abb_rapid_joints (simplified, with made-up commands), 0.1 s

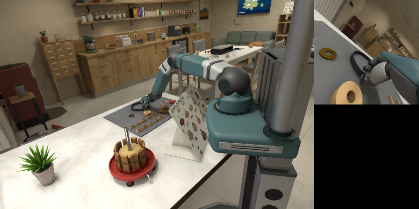R joints 43 76 66 -18 0, 623 -505 33, 23 -21 -95, 69 -65 31, 0, tips 16 41 123, 23 53 125, 9 53 125. Torso joints 728. Base. Camera 153 719 656, 26 -87 -42, -96 -25 -9
MoveAbsJ [43.0,76.4,66.2,-17.6,0.2], v10, fine, tool0;
g_MoveTo 0.0;
Set_thumb [15.7,41.3,123.0];
Set_index [23.0,52.6,125.2];
Set_middle [9.1,53.2,124.5];
Set_torso [728.3];
Set_base [0.0,0.0,0.0];

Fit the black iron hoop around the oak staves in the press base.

MoveAbsJ [43.1,72.0,69.6,-16.8,0.2], v200, fine, tool0;
Set_thumb [19.3,69.8,108.0];
Set_index [19.8,37.4,118.2];
Set_middle [4.9,39.8,116.6];
